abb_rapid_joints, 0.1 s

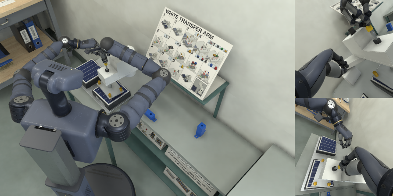R joints 93 27 -73 104 72 -81 44, 526 -2 1062, 0 0 -100, 84 54 -1, 0, tips 14 42 124, 23 48 125, 5 48 124, -10 41 62, -22 40 56. L joints 68 37 -59 76 115 -49 -51, 653 83 987, 20 -48 -85, -31 79 -52, 0, tips 11 -40 124, 23 -48 125, 6 -51 125, -10 -41 61, -22 -40 55. Torso joints 638. Base. Camera -496 -497 2101, 61 15 -78, 22 -98 -2
T_ROB_R: MoveAbsJ [93.2,26.8,-72.7,104.3,71.7,-81.2,44.3], vmax, fine, tool0;
T_ROB_R: g_MoveTo 0.0;
T_ROB_R: Set_thumb [14.3,41.8,123.7];
T_ROB_R: Set_index [23.0,47.6,124.7];
T_ROB_R: Set_middle [5.5,48.0,123.6];
T_ROB_R: Set_ring [-9.8,40.8,61.8];
T_ROB_R: Set_little [-21.5,39.8,55.9];
T_ROB_L: MoveAbsJ [67.8,37.2,-59.1,76.2,115.4,-48.5,-50.6], vmax, fine, tool0;
T_ROB_L: g_MoveTo 0.0;
T_ROB_L: Set_thumb [11.3,-40.0,124.1];
T_ROB_L: Set_index [23.2,-48.4,124.7];
T_ROB_L: Set_middle [6.3,-51.0,125.4];
T_ROB_L: Set_ring [-9.7,-40.7,60.9];
T_ROB_L: Set_little [-21.5,-40.3,55.3];
Set_torso [638.4];
Set_base [0.0,0.0,0.0];

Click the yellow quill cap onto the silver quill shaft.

T_ROB_R: MoveAbsJ [93.4,26.9,-72.4,104.4,72.0,-81.4,44.2], vmax, fine, tool0;
T_ROB_R: Set_thumb [15.3,39.3,123.2];
T_ROB_R: Set_index [24.0,56.1,125.7];
T_ROB_R: Set_middle [6.5,56.1,124.7];
T_ROB_R: Set_ring [-9.9,40.9,62.9];
T_ROB_R: Set_little [-21.5,39.8,57.4];
T_ROB_L: MoveAbsJ [67.8,37.2,-59.1,76.3,115.4,-48.5,-50.6], vmax, fine, tool0;
T_ROB_L: Set_thumb [10.6,-42.9,123.0];
T_ROB_L: Set_index [23.3,-48.6,124.9];
T_ROB_L: Set_middle [6.0,-49.3,124.2];
T_ROB_L: Set_ring [-9.8,-40.4,61.5];
T_ROB_L: Set_little [-21.3,-40.3,55.2];
